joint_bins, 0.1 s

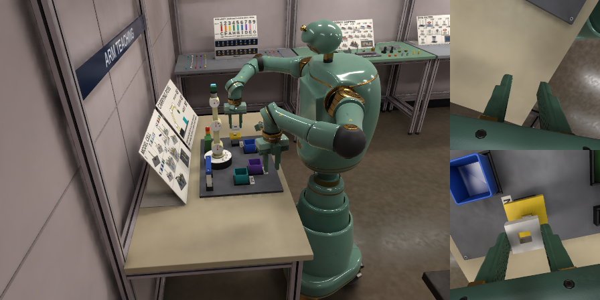R joints 92 52 -98 114 -126 97 -57, 428 -229 972, 0 0 -100, 100 0 0, 40. L joints 113 75 -107 135 127 -106 15, 333 305 1049, -1 0 -100, -98 -21 1, 33. Torso joints 366. Base. Camera 525 1341 1727, -2 -87 -50, -100 5 -5

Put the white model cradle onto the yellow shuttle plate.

127 129 129 128 129 127 126 69 128 128 128 128 128 128 128 75 128 128 128 128
